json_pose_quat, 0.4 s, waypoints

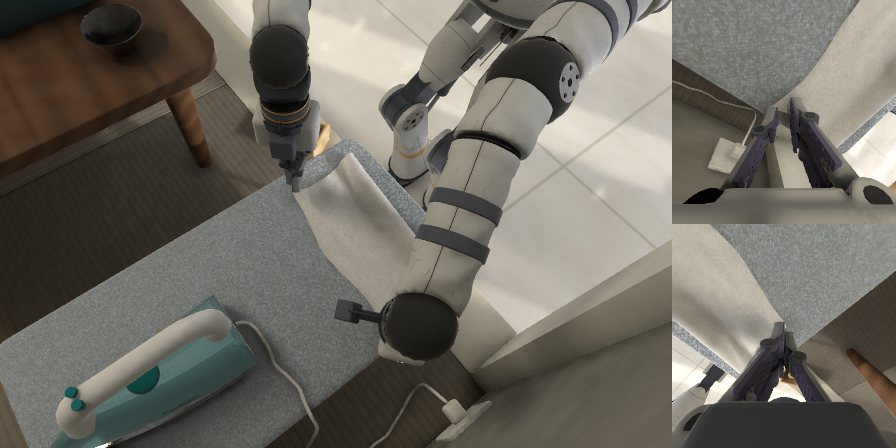R 520 76 252, 1 6 -100, 72 -70 -4, 0. L 536 353 217, -19 -15 -97, -74 -63 24, 16. Camera 725 422 879, -30 -34 -89, -80 60 4
{"right": {"position": [0.520, 0.076, 0.252], "rotation": [0.026, -0.921, -0.388, -0.016], "gripper": 0.000}, "left": {"position": [0.536, 0.353, 0.217], "rotation": [0.110, 0.901, -0.417, -0.053], "gripper": 0.016}}

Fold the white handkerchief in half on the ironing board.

{"left": {"position": [0.535, 0.352, 0.256], "rotation": [0.084, 0.903, -0.419, -0.038]}}
